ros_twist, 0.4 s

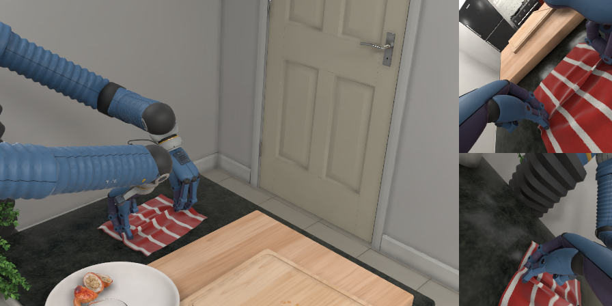R 572 -218 931, 3 -3 -100, -74 67 -4, 0, tips 14 29 144, 23 43 142, 5 43 143, -9 36 57. L 690 -85 931, -3 3 -100, -75 66 4, 0, tips 15 -30 144, 24 -42 142, 6 -43 143, -9 -36 58. Camera 818 -1485 1777, 0 90 -44, 100 2 3

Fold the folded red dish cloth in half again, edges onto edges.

right_twist: {linear: {x: -0.001, y: -0.001, z: 0.049}, angular: {x: 0.00, y: 0.00, z: 0.01}}
right_gripper: {position: 0.001}
right_thumb: {thumb_x: 0.000, thumb_y: 0.000, thumb_z: 0.000}
right_index: {index_x: 0.000, index_y: 0.000, index_z: 0.000}
right_middle: {middle_x: 0.000, middle_y: 0.000, middle_z: 0.000}
right_ring: {ring_x: 0.000, ring_y: 0.000, ring_z: 0.000}
left_twist: {linear: {x: -0.001, y: 0.000, z: 0.049}, angular: {x: 0.00, y: 0.00, z: -0.02}}
left_gripper: {position: 0.000}
left_thumb: {thumb_x: 0.000, thumb_y: 0.000, thumb_z: 0.000}
left_index: {index_x: 0.000, index_y: 0.000, index_z: 0.000}
left_middle: {middle_x: 0.000, middle_y: 0.000, middle_z: 0.000}
left_ring: {ring_x: 0.000, ring_y: 0.000, ring_z: 0.000}
